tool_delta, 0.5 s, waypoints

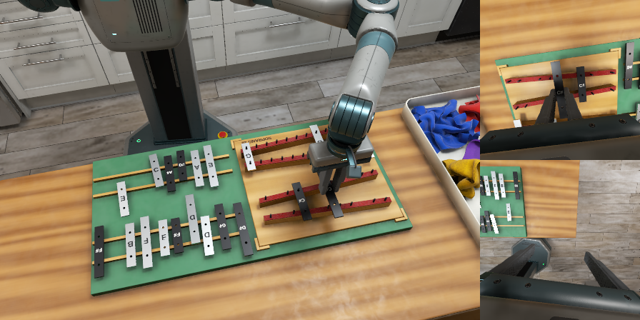R -659 586 577, 0 100 0, -100 0 -6, 128. L 191 825 493, -1 100 0, -98 -1 -20, 21. Base. Camera 1727, -3 82 57, 100 3 0

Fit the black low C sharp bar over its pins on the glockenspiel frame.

R500500500500500500500 L500371504500500500479 B500500500
